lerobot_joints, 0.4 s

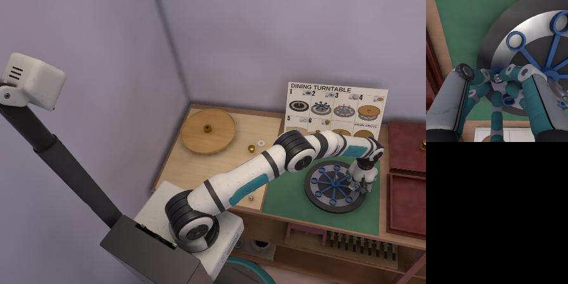R joints 32 75 55 0 49 -84, 643 -366 58, 0 0 -100, 62 78 0, 27, tips 0 -21 146, 20 -7 146, 13 18 146, -13 17 146, -19 -7 146. Torso joints 805. Base. Camera -185 -410 1352, 45 44 -78, 52 -84 -17
{"j1.pos": 32.2, "j2.pos": 75.0, "j3.pos": 55.3, "j4.pos": 0.2, "j5.pos": 49.2, "j6.pos": -83.7, "grip.pos": 17, "thumb_x.pos": 0.0, "thumb_y.pos": -21.2, "thumb_z.pos": 145.7, "index_x.pos": 20.1, "index_y.pos": -7.3, "index_z.pos": 145.7, "middle_x.pos": 13.3, "middle_y.pos": 17.6, "middle_z.pos": 146.0, "ring_x.pos": -12.6, "ring_y.pos": 17.1, "ring_z.pos": 145.7, "little_x.pos": -19.5, "little_y.pos": -6.5, "little_z.pos": 146.0, "t1.pos": 804.9, "forward.pos": 0.0, "left.pos": 0.0, "turn_left.pos": 0.0}

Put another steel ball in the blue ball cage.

{"j1.pos": 30.2, "j2.pos": 58.7, "j3.pos": 76.4, "j4.pos": 0.2, "j5.pos": 44.5, "j6.pos": -81.6, "grip.pos": 22, "thumb_x.pos": 0.0, "thumb_y.pos": -25.3, "thumb_z.pos": 146.5, "index_x.pos": 24.1, "index_y.pos": -8.3, "index_z.pos": 146.7, "middle_x.pos": 15.3, "middle_y.pos": 20.6, "middle_z.pos": 147.0, "ring_x.pos": -14.6, "ring_y.pos": 20.1, "ring_z.pos": 146.7, "little_x.pos": -24.8, "little_y.pos": -8.3, "little_z.pos": 146.1, "t1.pos": 805.0, "forward.pos": -0.1, "left.pos": 0.0, "turn_left.pos": 0.0}
